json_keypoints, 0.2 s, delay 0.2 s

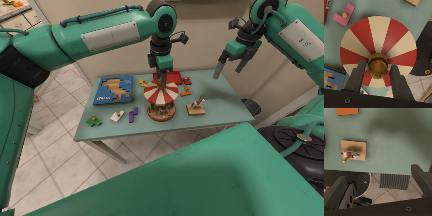R 385 -431 239, 0 0 -100, 0 -100 0, 110. L 467 -162 216, 1 -1 -100, -100 4 -1, 41. Camera 123 -30 517, 55 -22 -81, -37 -93 0
{"right": {"points": [384.9, -431.3, 358.8, 384.7, -366.1, 238.9, 384.7, -496.1, 238.6]}, "left": {"points": [465.8, -161.3, 336.4, 436.7, -160.8, 216.1, 497.6, -163.1, 216.8]}}

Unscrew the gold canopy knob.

{"right": {"points": [384.9, -431.2, 358.7, 384.8, -366.1, 238.7, 384.9, -496.1, 238.6]}, "left": {"points": [466.5, -161.3, 336.4, 440.0, -160.6, 216.2, 495.0, -162.7, 216.7]}}
